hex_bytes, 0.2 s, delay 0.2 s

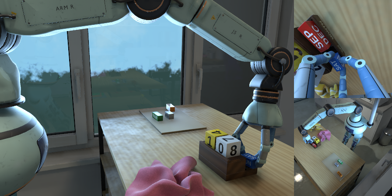R 286 310 588, -11 98 -15, 76 -1 -65, 26, tips 0 -32 146, 1 0 144, -27 15 146. Base. Camera 352, 0 24 97, 100 0 0

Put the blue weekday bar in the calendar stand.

802800812800800800EC2800800800800800800800800800800800800
